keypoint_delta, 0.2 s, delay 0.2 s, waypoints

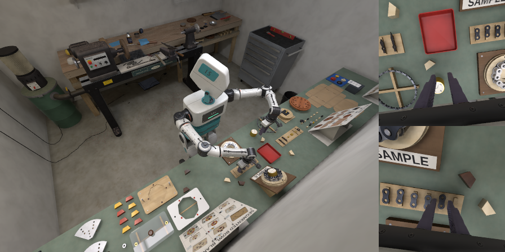R 386 1192 498, 0 100 0, -83 0 -55, 30. L 589 1088 772, -1 100 0, -84 0 -55, 32. Base. Camera 2095, -1 79 61, 100 1 0

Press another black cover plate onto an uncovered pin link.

R500506500501500500501500500 L500500500500500501500499500 B500500500
